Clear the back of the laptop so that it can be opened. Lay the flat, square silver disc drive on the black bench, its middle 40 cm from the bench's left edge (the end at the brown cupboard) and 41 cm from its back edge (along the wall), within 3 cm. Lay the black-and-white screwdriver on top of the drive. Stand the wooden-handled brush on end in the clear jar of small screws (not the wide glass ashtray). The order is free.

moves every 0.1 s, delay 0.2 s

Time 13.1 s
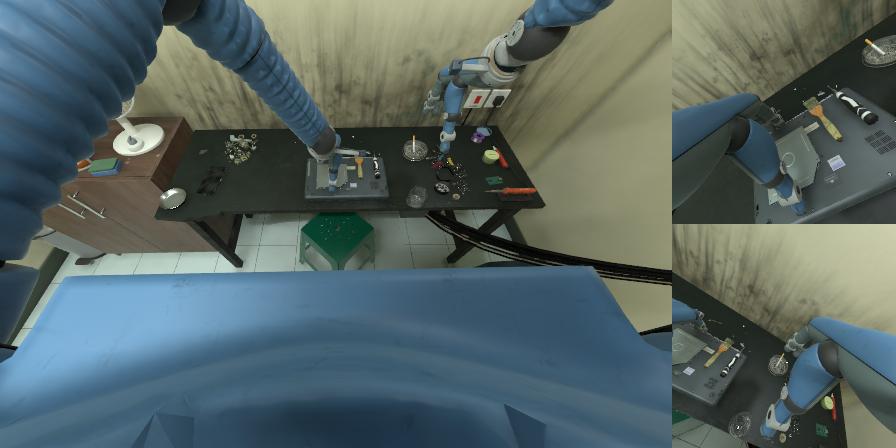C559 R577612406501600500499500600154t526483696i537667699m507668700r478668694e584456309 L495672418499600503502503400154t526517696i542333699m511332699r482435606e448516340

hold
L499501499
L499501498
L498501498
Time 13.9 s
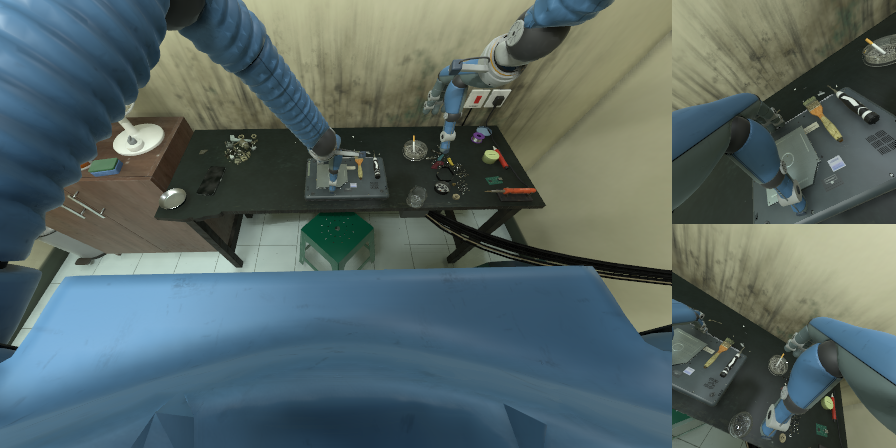C559 R577612406501600500499500600154t526483696i537667699m507668700r478668694e584456309 L495673419499600503502503400154t526517696i542333699m511332699r482435606e448517340

L498501498
L498501499
L498501499
L499498499
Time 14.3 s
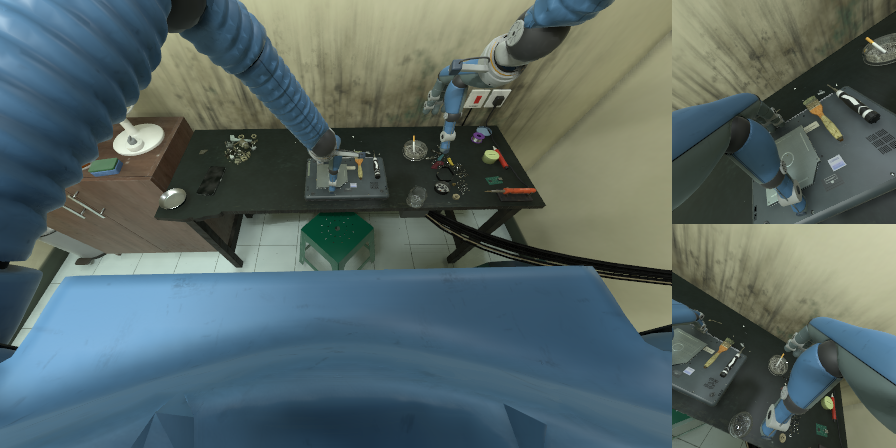C559 R577612406501600500499500600154t526483696i537667699m507668700r478668694e584456309 L495674419499600503502503400154t526517696i542333699m511332699r482435606e448517340

hold
hold
hold
hold
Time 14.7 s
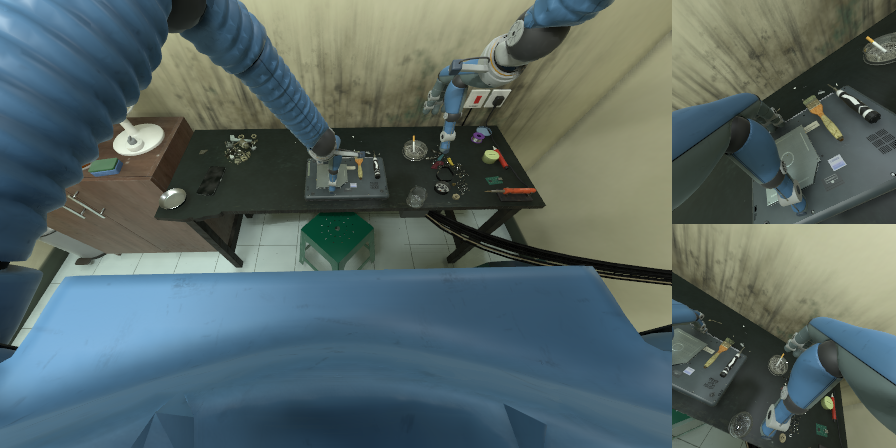C559 R577612406501600500499500600154t526483696i537667699m507668700r478668694e584456309 L495674419499600503502503400154t526518696i542333699m511332699r482435606e448517340

Lt501500500
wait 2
L499498499
L499498501
L499498502
L499498504
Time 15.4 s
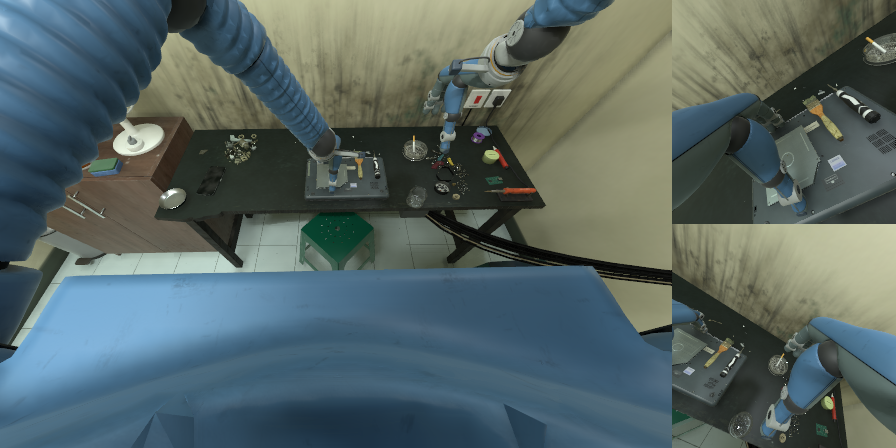C559 R577612406501600500499500600154t526483696i537667699m507668700r478668694e584456309 L495673419499600503502503400154t527518696i542333699m511332699r482435606e448517340

L498499505t500499499
L498499506
L498499506t499499500
L499498506t499501500
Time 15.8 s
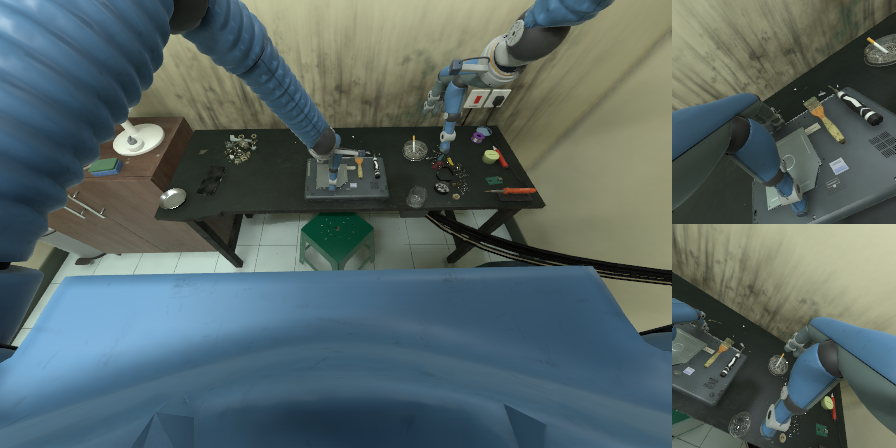C559 R577612406501600500499500600154t526483696i537667699m507668700r478668694e584456309 L495674421499600503502503400154t527519695i542333699m511332699r482435606e448518340

L499498506t499502500
L499499505t500500499
L498499505t500500499
L498499505t500502499
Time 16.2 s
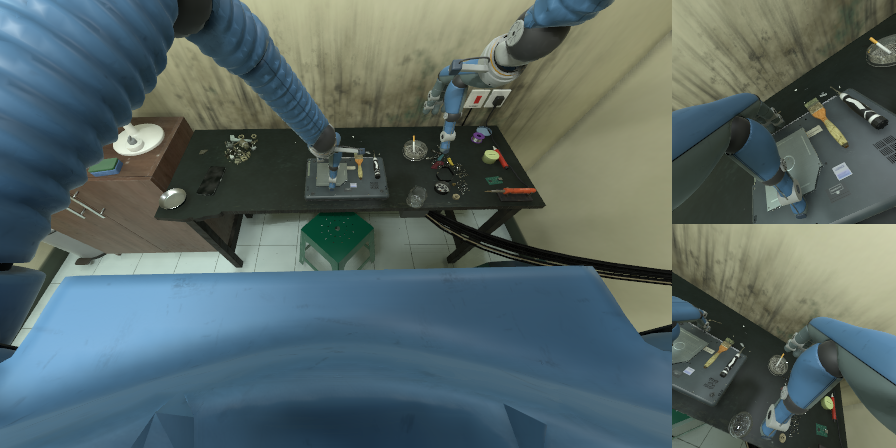C559 R577612406501600500499500600154t526483696i537667699m507668700r478668694e584456309 L495674423499600503502503400154t526521694i542333699m511332699r482435606e449519340

L498498506t499507498
L499499505500500500500t499505499
L500499505
L500499504499500500500t501493503e502512502
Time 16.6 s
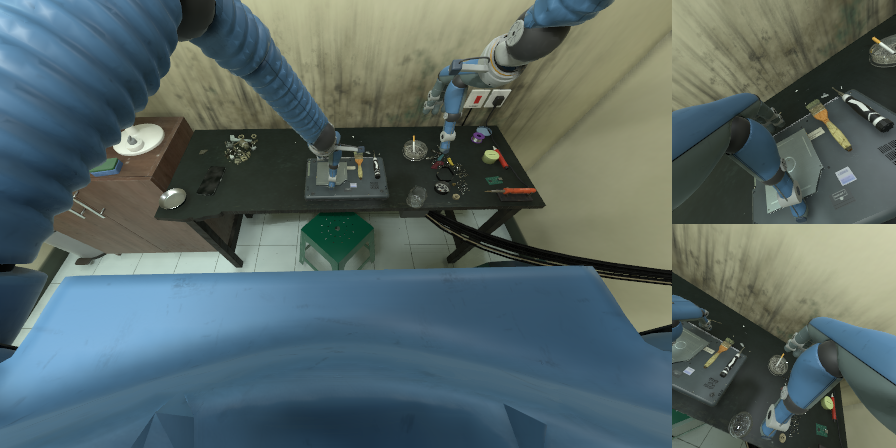C559 R577612406501600500499500600154t526483696i537667699m507668700r478668694e584456309 L495674426499600502502502400154t525527692i542333699m511332699r482435606e450520340

L499498505t502490504e497513503
L498498505t502490504e493514504
L498499505499500500500t501492503e493515504
L498499506
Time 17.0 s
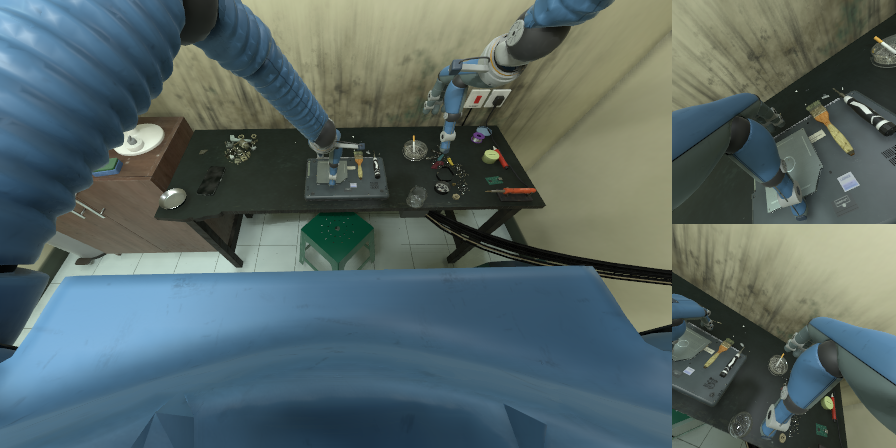C559 R577612406501600500499500600154t526483696i537667699m507668700r478668694e584456308 L495674427498600501502501400154t526519695i542333699m511332699r482435606e449521340

L499499506t501496501
L499499505500500499500
L499499505t500498500
L498500505500500499500t500501499
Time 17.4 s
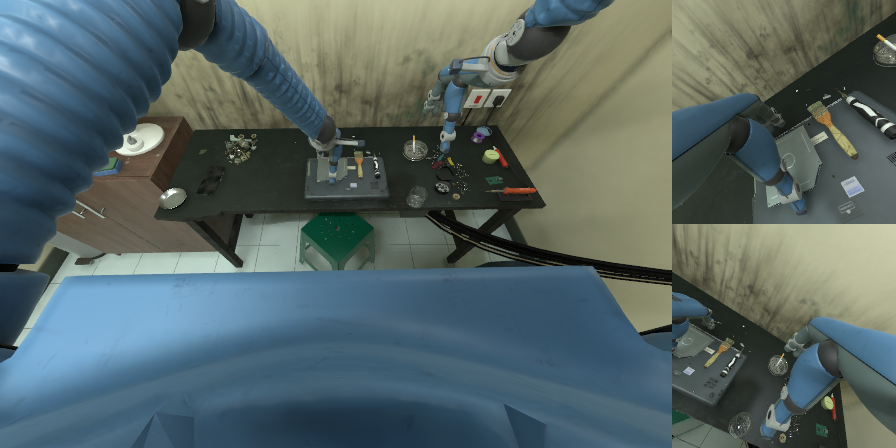C559 R577612406501600500499500600154t526483696i537667699m507668700r478668694e584456308 L495674429498600500502500400154t527516696i542333699m511332699r482435606e448523341

L498500505t499505498
L498500505500500500500t499508497
L498500504t499507497
L499500502500499500500t499505498
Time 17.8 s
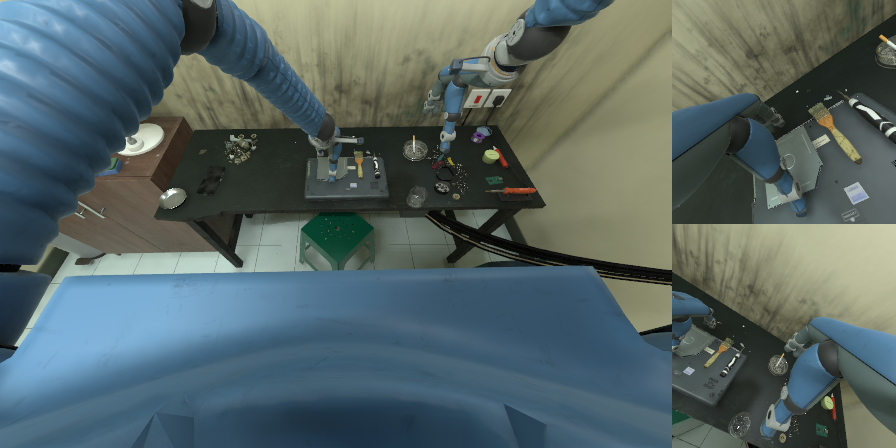C559 R577612406501600500499500600154t526483696i537667699m507668700r478668694e584456308 L495674432499600499502499400154t527521694i542333699m511332699r482435606e448524341

Lt500496502
L500498500t501493504
Lt500497502
Lt501496502
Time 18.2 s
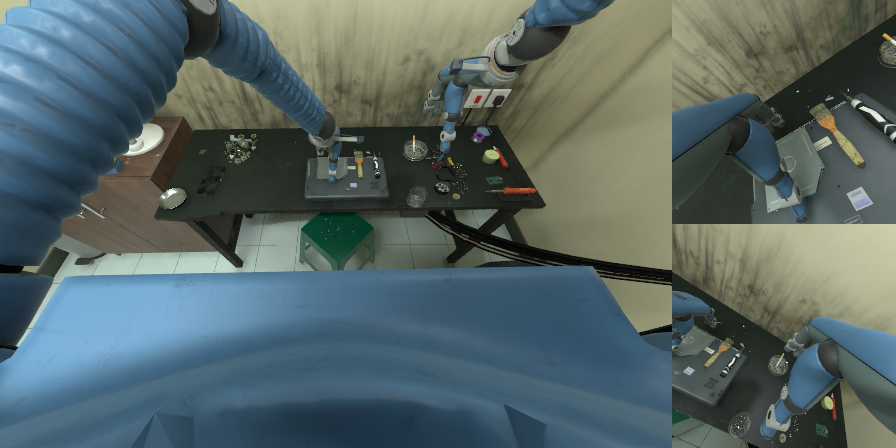C559 R577612406501600500499500600154t526483696i537667699m507668700r478668694e584456308 L495675433499600498503498400154t526521695i542333699m511332699r482435606e448525341

Lt501496501
hold
Lt501495501
Lt499507498i496497499m496508501
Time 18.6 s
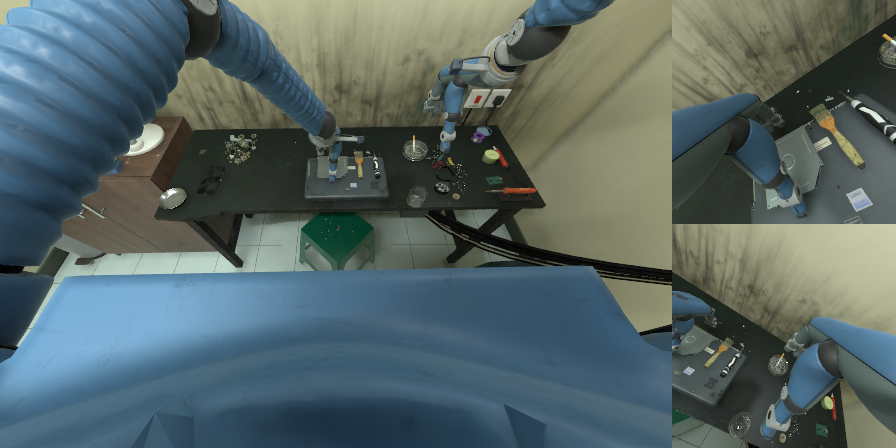C559 R577612406501600500499500600154t526483696i537667699m507668700r478668694e584456308 L495675433499600498502498400154t526519695i542333699m511332699r482435606e448525341

Li496507502
Lt500504499i498507502m496508501
Lt502492503i500507503m498508501
Lt501496502i500507502m499508501
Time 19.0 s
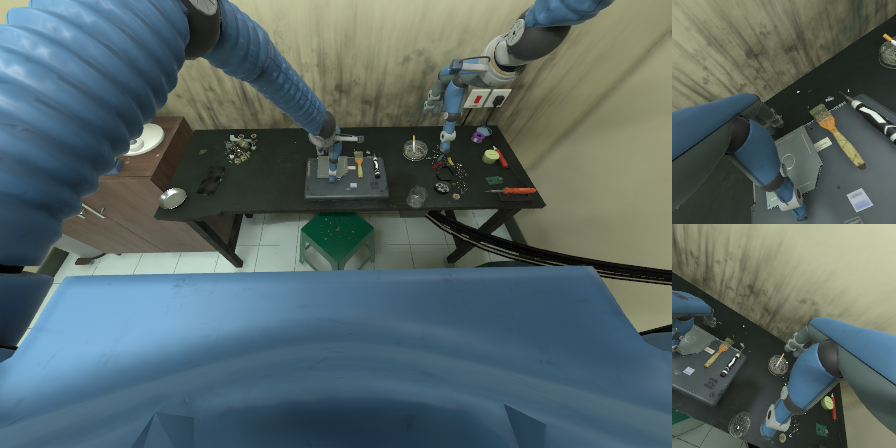C559 R577612406501600500499500600154t526483696i537667699m507668700r478668694e584456308 L495675433499600498503498400154t526524694i538342701m506341700r482435606e448525341

Lt501498501i500508502m500508501
Lt501502499i500508502m500508500
Lm500508500
Lm500508500
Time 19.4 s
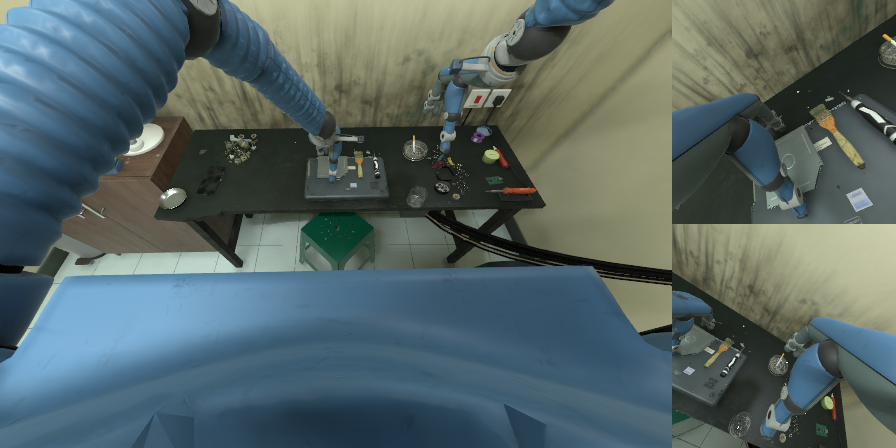C559 R577612406501600500499500600154t526483696i537667699m507668700r478668694e584456308 L495675433499600498503498400146t527521695i538349703m506350701r482435606e448525341

Li500502501m500508500
Lm500508500
Lt501499500i500501500m500508499
Lt501498500i500497499m500507499
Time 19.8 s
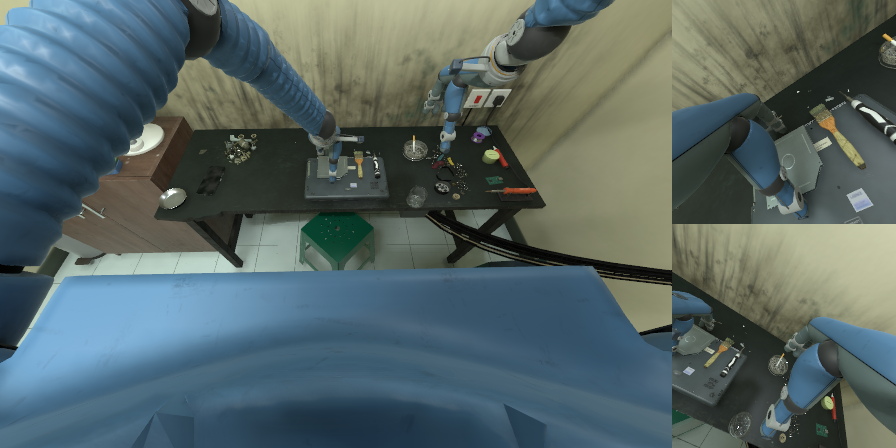C559 R577612406501600500499500600154t526483696i537667699m507668700r478668694e584456308 L495675433499600498503498400140t527523694i538352704m506361701r482435606e448525341

Lt501497501i500497499m500507499
Lt501497501i500496500m501506500
Lm501507499
Lt501497500i500496499
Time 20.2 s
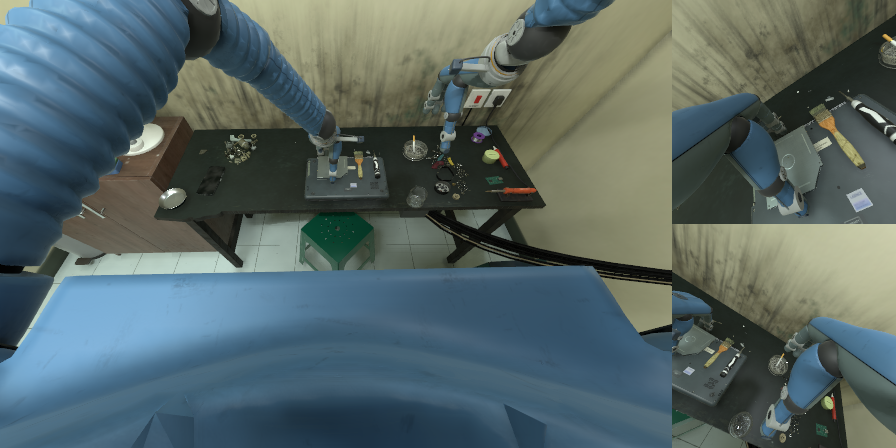C559 R577612406501600500499500600154t526483696i537667699m507668700r478668694e584456308 L495675433499600499503499400132t528521695i538357705m506368700r482435606e448525341

L499499497t501496501i500496500
Li500496500
Lt500497501
Li500497500
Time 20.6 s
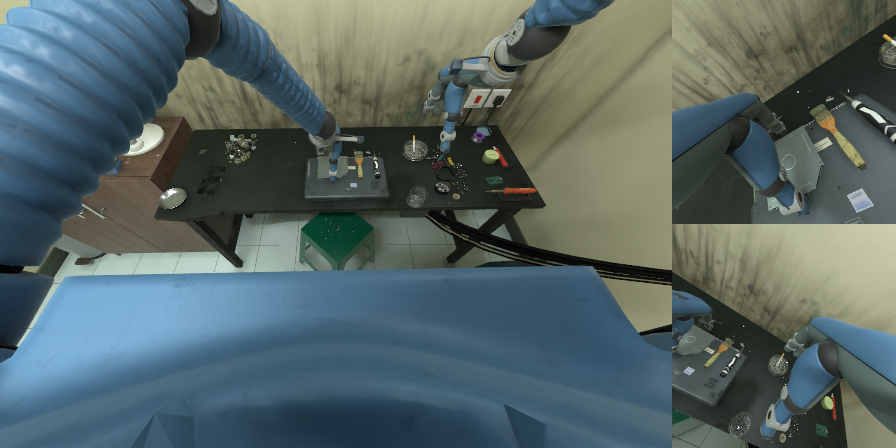C559 R577612406501600500499500600154t526483696i537667699m507668700r478668694e584456308 L495674433499600499502499400131t530520695i538356704m507369700r482435606e448525341

L499499497500500500500i500497499
hold
Lt499498500i500503500
Li500506501
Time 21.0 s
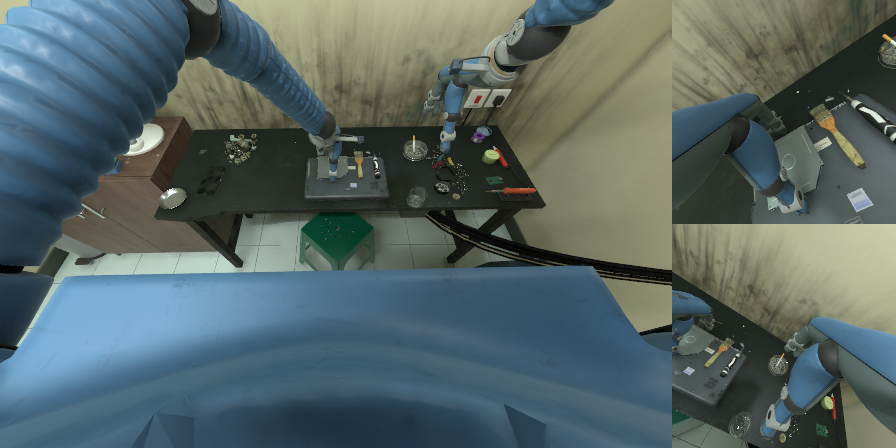C559 R577612406501600500499500600154t526483696i537667699m507668700r478668694e584456308 L495674433499600498502499400132t530519695i538353703m507369700r482435606e448525341

Li500506501
Li500504501
Li500501500
Li500499500
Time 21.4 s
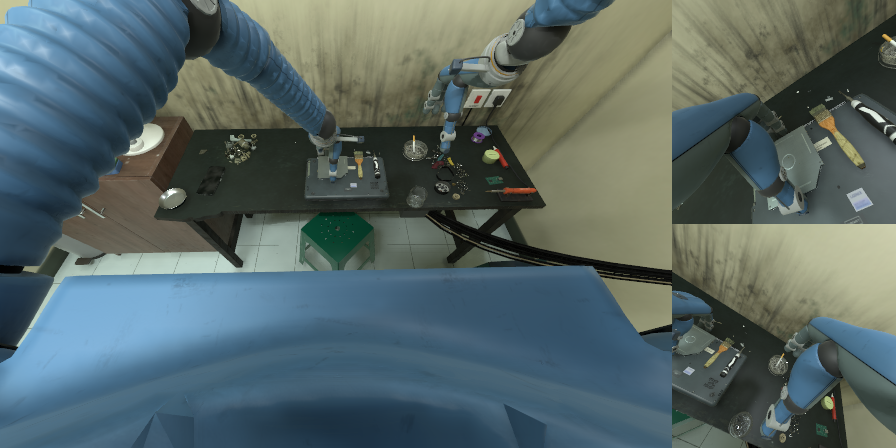C559 R577612406501600500499500600154t526483696i537667699m507668700r478668694e585456308 L495674433499600499502499400129t529519695i538359705m507369700r482435606e449525341

hold
Li500499500m500504500
Li500499500
hold
Li500499500
Li500498499
Li500497499
Li500499500
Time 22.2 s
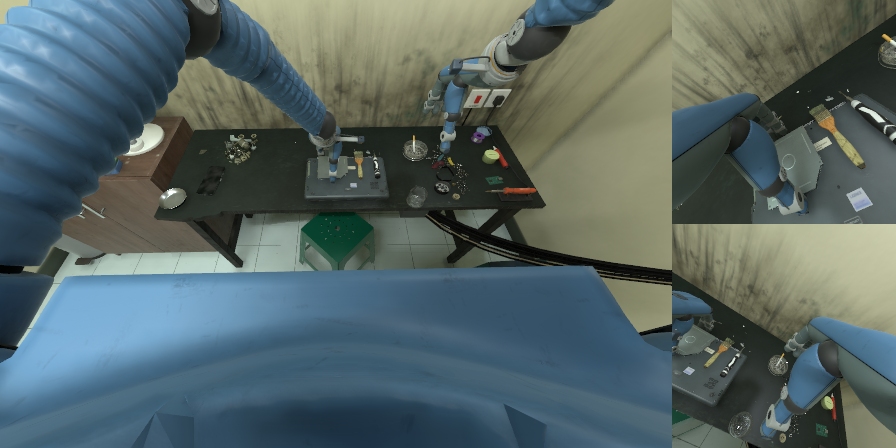C559 R577612406501600500499500600154t526483696i537667699m507668700r478668694e585456308 L495674433498600499502499400130t529519695i538357704m507368700r482435606e449525341

Li500505500
Li500504500
hold
hold
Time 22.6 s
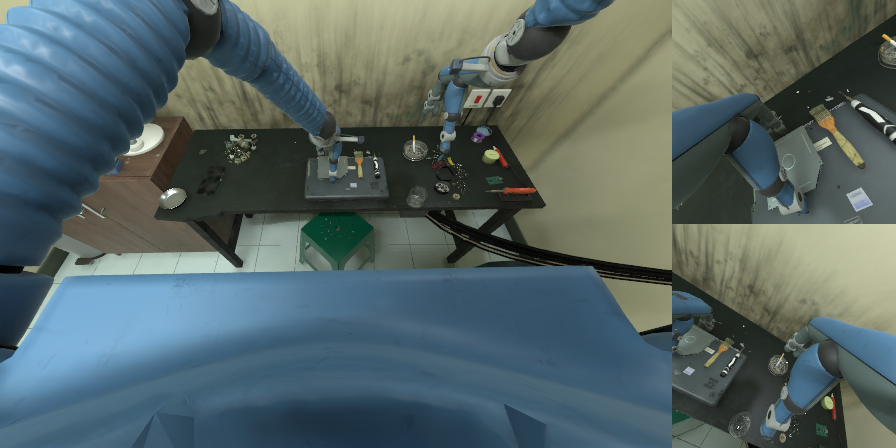C559 R577612406501600500499500600154t526483696i537667699m507668700r478668694e584456308 L495674433498600499502499400129t529519695i538359704m507369700r482435606e449525341

L499499498
L499499499
L499498500
L499498500
L499498501i499506500
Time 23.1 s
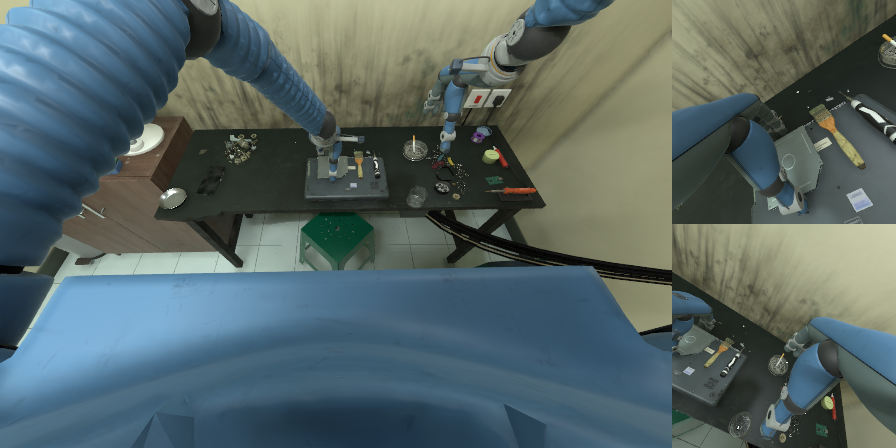C559 R577612406501600500499500600154t526483696i537667699m507668700r478668694e584456308 L495674433499600499502499400129t529519695i538359704m507369700r482435606e449525341

L499498501
L499498501i500506500
Li500505500
Li500504500
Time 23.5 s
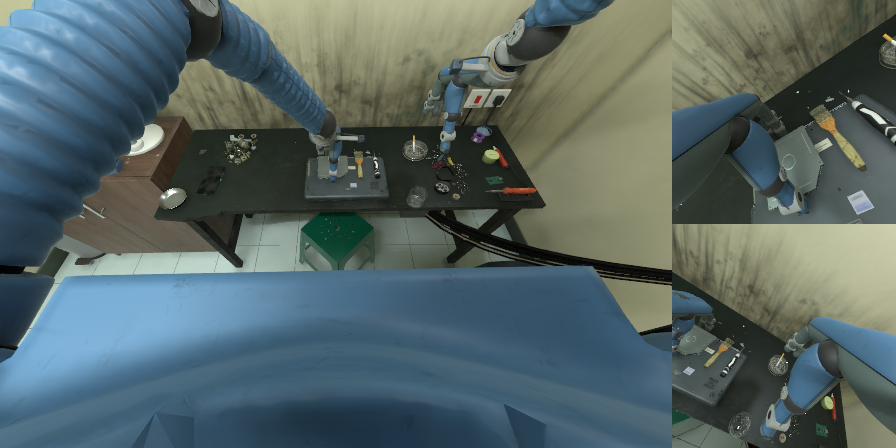C559 R577612406501600500499500600154t526483696i537667699m507668700r478668694e584456308 L495674434499600498502498400126t529519695i537365704m507369700r482435606e448526341

Li500504500
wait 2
Li500507500
Li500508500
Li500507500
Li500505500
hold
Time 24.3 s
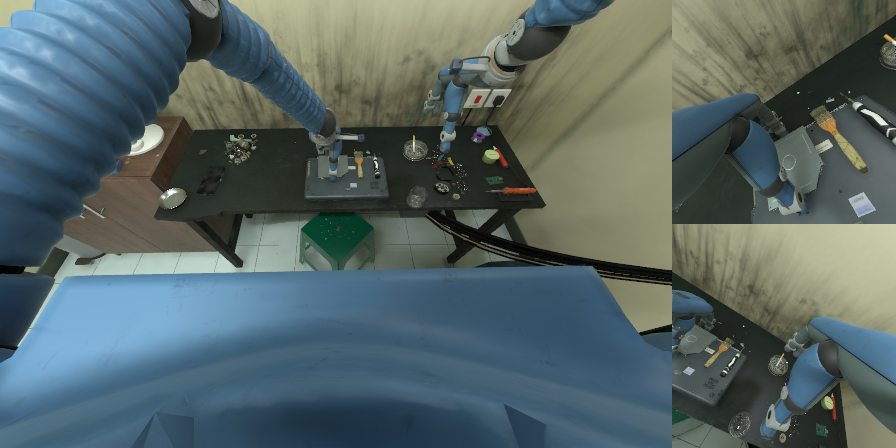C559 R577612406501600500499500600154t526483696i537667699m507668700r478668694e584456308 L495674434499600498502498400123t529519695i538371704m507370701r482435606e448526341

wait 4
Lt498484504i500508500m500505501
Lt498483504m500504501
hold
hold
Lt500486503m500506499
hold
hold
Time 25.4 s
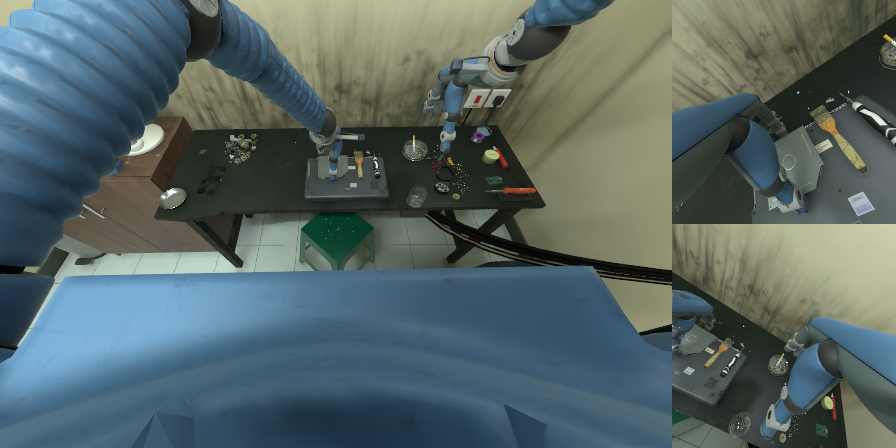C559 R577612406501600500499500600154t526483696i537667699m507668700r478668694e584456308 L495674434499600498503498400122t528517695i538370704m507369702r482435606e448526341

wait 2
L499499499
hold
L499498500
L499496499
L499494499
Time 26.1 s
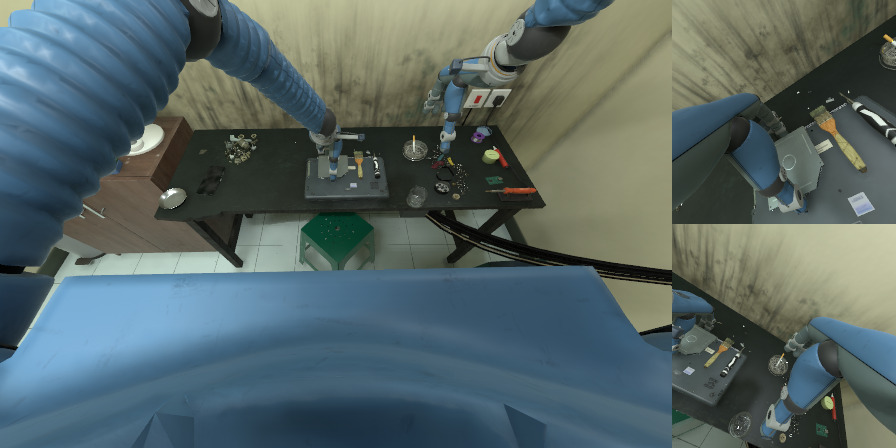C559 R577612406501600500499500600154t526483696i537667699m507668700r478668694e584456308 L495674434499600498502498400121t528517695i538370704m506370702r482435606e448526341

L499493499
L499492499
L499493498
L499495498t500494501
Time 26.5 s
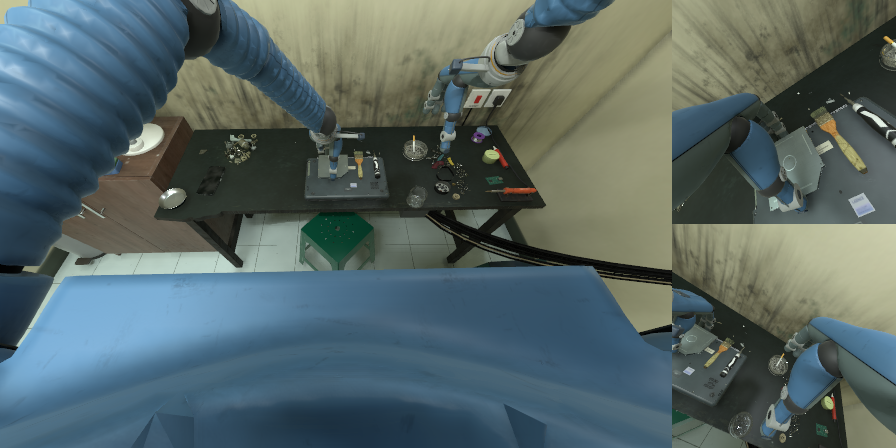C559 R577612406501600500499500600154t526483696i537667699m507668700r478668694e584456308 L495672435499600498502498400115t528513696i538373704m507372701r482435606e448524341

L499495498i500504500m500502500
Lt499491501i500503500
hold
L499498498
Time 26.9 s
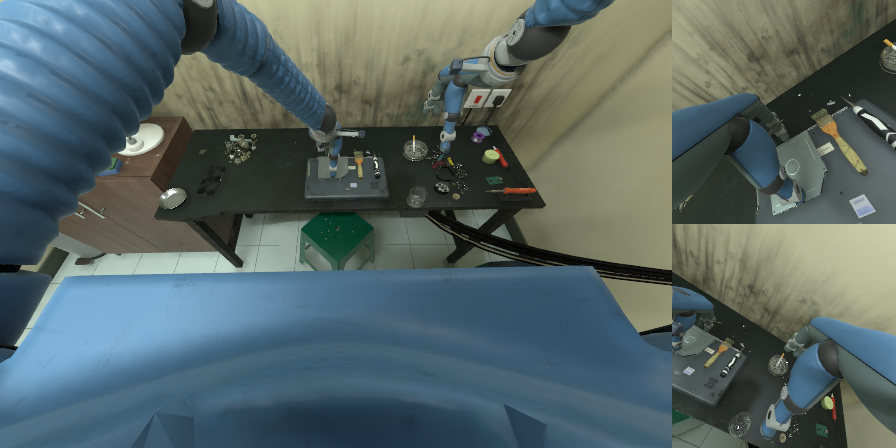C559 R577612406501600500499500600154t526483696i537667699m507668700r478668694e584456308 L495671435499600498502498400101t528504698i538379704m507376701r482435606e448523341

Li500501500
hold
Lt499492500i502495498m503494499
L499497497t499494499i504485497m504483499
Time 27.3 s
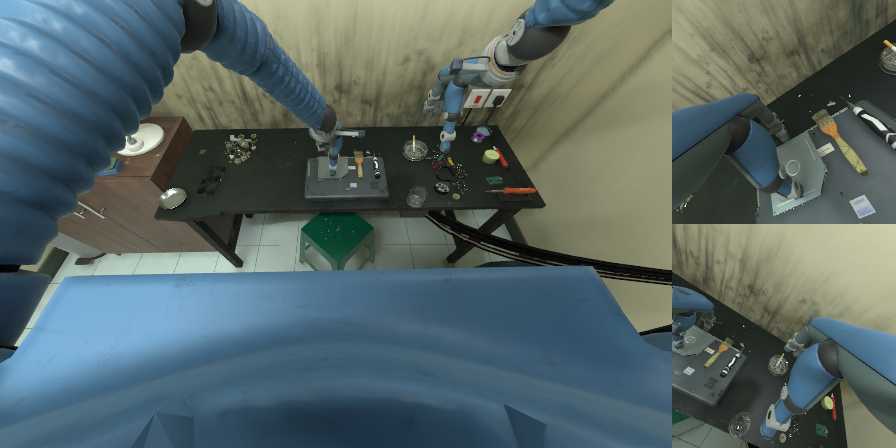C559 R577612406501600500499500600154t526483696i537667699m507668700r478668694e584456308 L495671435499600498502498400092t527496699i538380704m507376701r482435606e448523341

Lt499504499i504473497m504476499
L499496498t500517499i502468498m502474499
L499495498t500517499i500477498m501482499
Lt500510500i500489499
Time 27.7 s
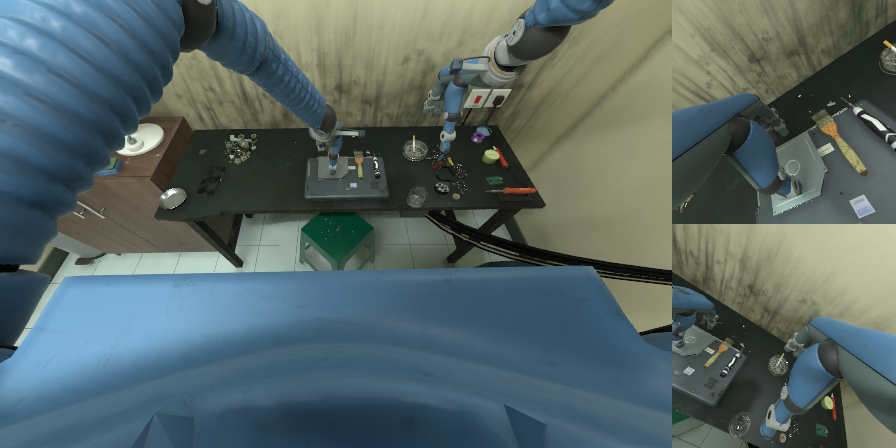C559 R577612406501600500499500600154t526483696i537667699m507668700r478668694e584456308 L496670435499600499502499400122t526499698i542353701m511351700r482435606e448523341

hold
L498497497
L499498496
L499498495
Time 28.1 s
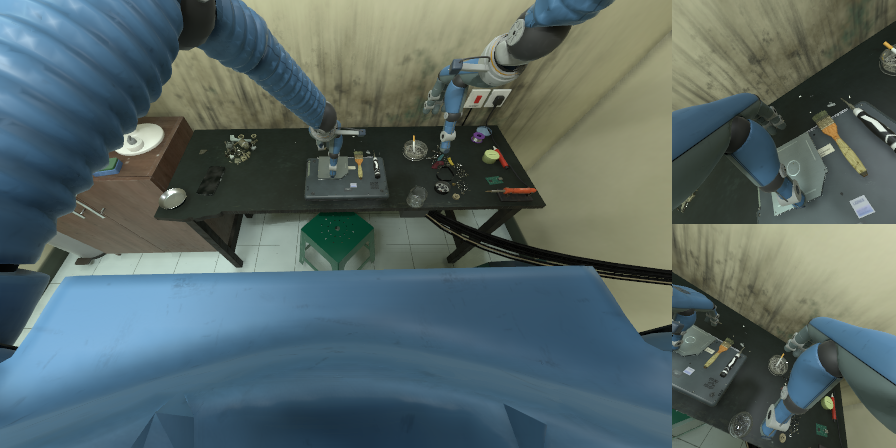C559 R577612406501600500499500600154t526483696i537667699m507668700r478668694e584456308 L496670434499600498502499400142t526510698i542341700m511342699r482435606e448522341

L500498493500501500500
L500498493
L499498493
L499499493499500500500
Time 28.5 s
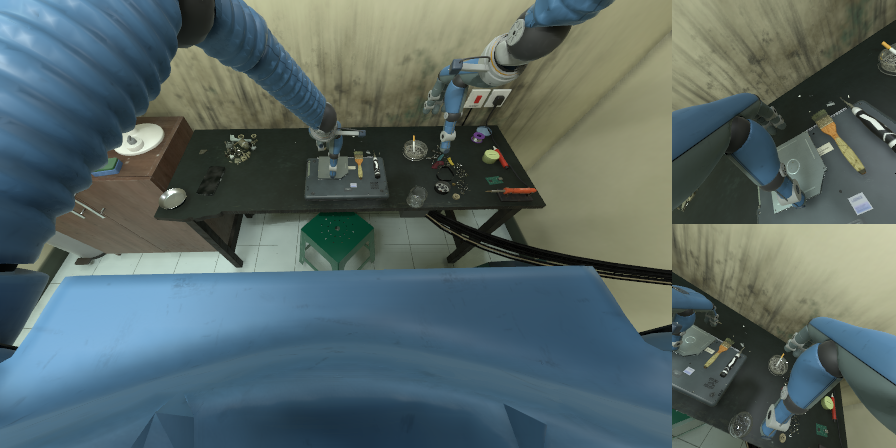C559 R577612406501600500499500600154t526483696i537667699m507668700r478668694e584456308 L496670433499600499502499400142t526509698i542341700m511342699r482435606e448521340

L499500492
L499500492
L499499492499501500500
L499498493
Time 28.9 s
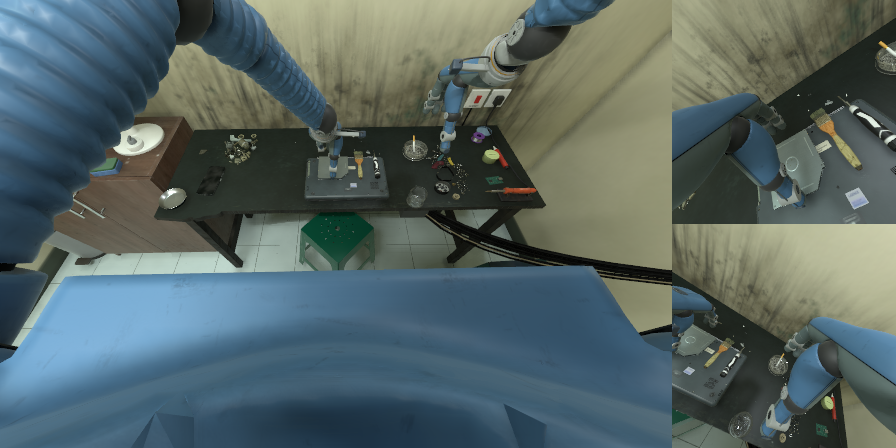C559 R577612406501600500499500600154t526483696i537667699m507668700r478668694e584456308 L496670432499600498502498400142t526509698i542341700m511342699r482435606e448521340

L499498494
L500498494
L500499493
L500498493500501499500
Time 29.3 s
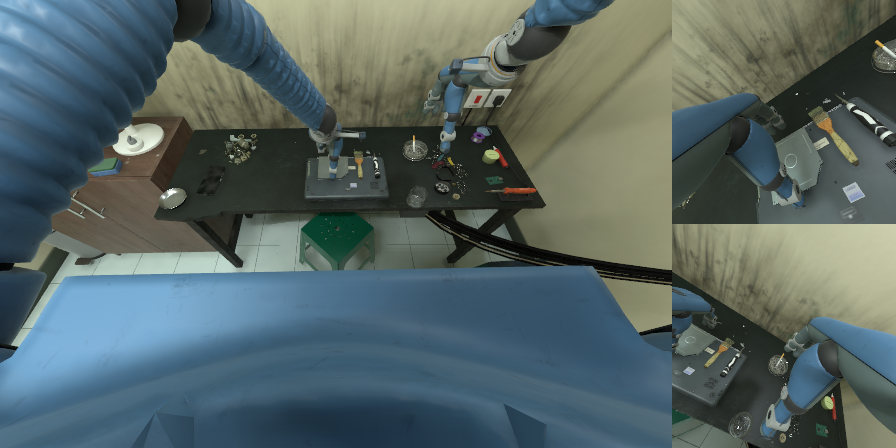C559 R577612406501600500499500600154t526483696i537667699m507668700r478668694e584456308 L496670430498600497501497400142t526509698i542341700m511342699r482435606e448520340

L500498493
L499498494
L498498494499500500500
hold
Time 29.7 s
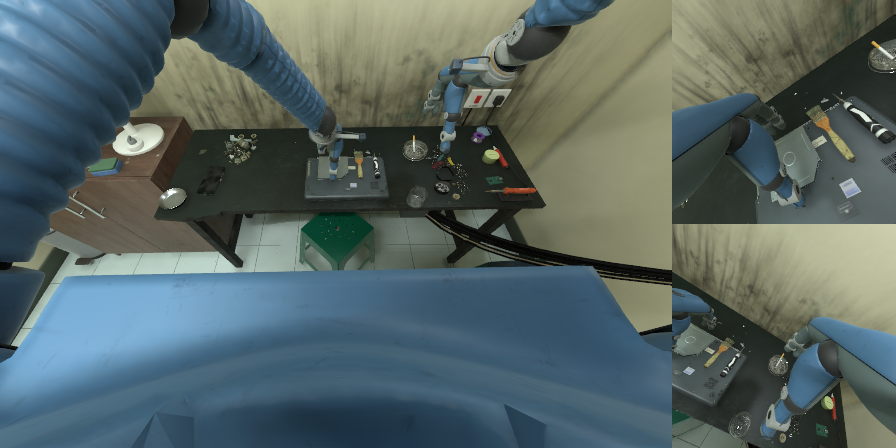C559 R577612406501600500499500600154t526483696i537667699m507668700r478668694e584456308 L497670429499600497500497400142t526509698i542341700m511342699r482435606e448519340

L498499495
hold
hold
hold
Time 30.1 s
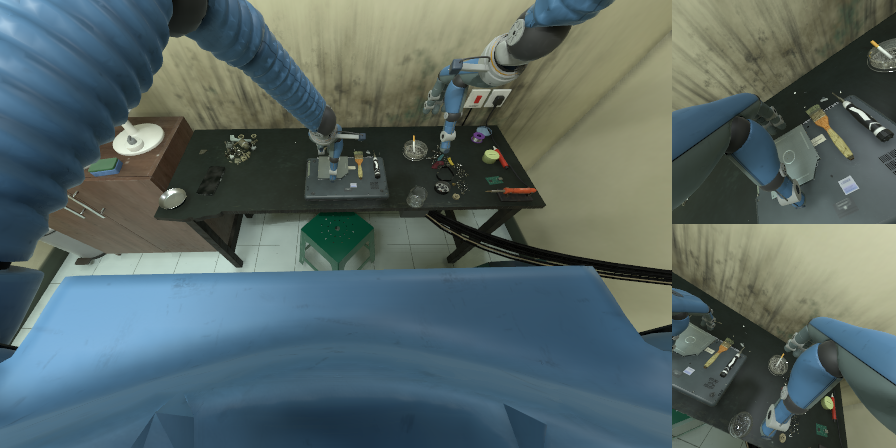C559 R577612406501600500499500600154t526483696i537667699m507668700r478668694e584456308 L496670428499600496500496400142t526509698i542341700m511342699r482435606e448518340

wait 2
L499499498
L499500498
L499501498
L499501499
L498502499
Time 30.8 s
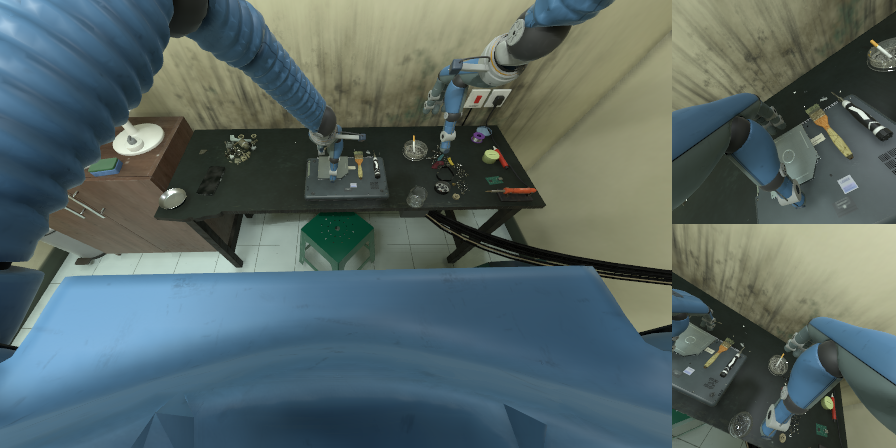C559 R577612406501600500499500600154t526483696i537667699m507668700r478668694e584456308 L496670427499600496500496400142t526509698i542341700m511342699r482435606e448519340

L498502499
L498502499
L499502499
L499502499
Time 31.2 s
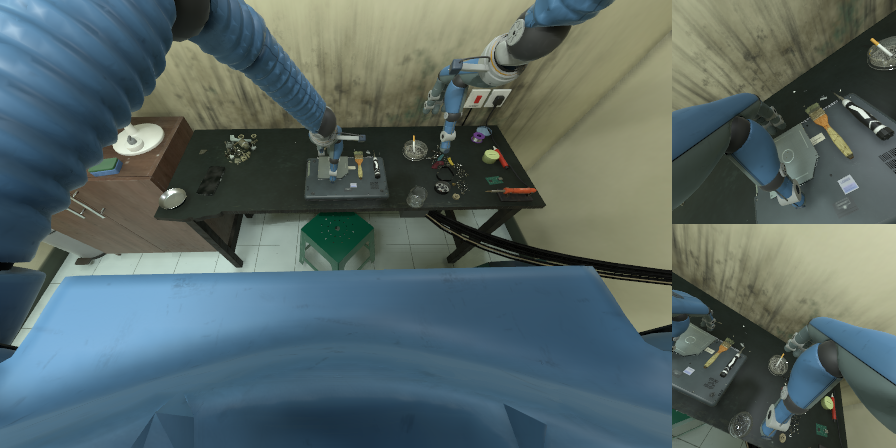C559 R577612406501600500499500600154t526483696i537667699m507668700r478668694e584456308 L496671428499600496500496400142t526509698i542341700m511342699r482435606e448520340

L499503499500501500500
L498503499
L498503499
L498503498
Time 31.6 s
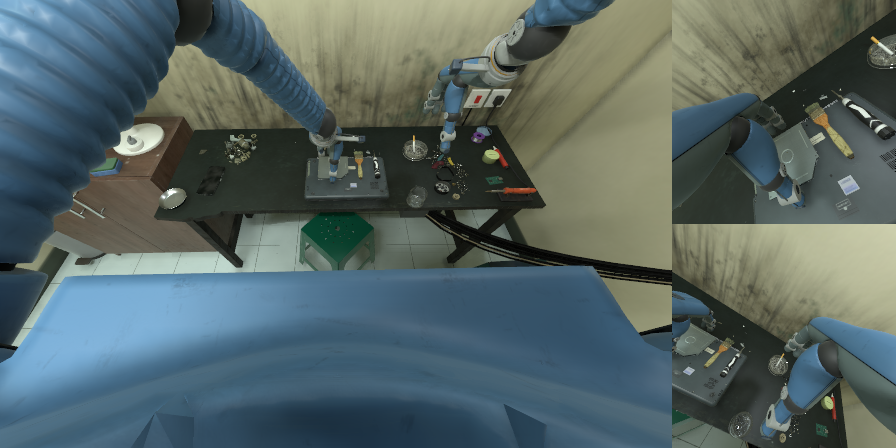C559 R577612406501600500499500600154t526483696i537667699m507668700r478668694e584456308 L496673428499600496499496400142t526509698i542341700m511342699r482435606e448521341

L498502498
L499501498
L499500499
hold
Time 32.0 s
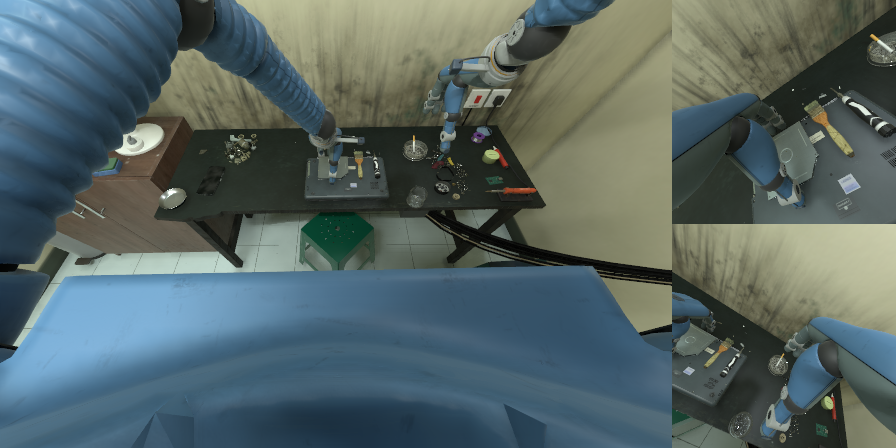C559 R577612406501600500499500600154t526483696i537667699m507668700r478668694e584456308 L496674428499600496499496400142t526509698i542341700m511342699r482435606e448523341

hold
L498499498
hold
Lt500499500
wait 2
L499499498t500495500i500504500m500505500
hold
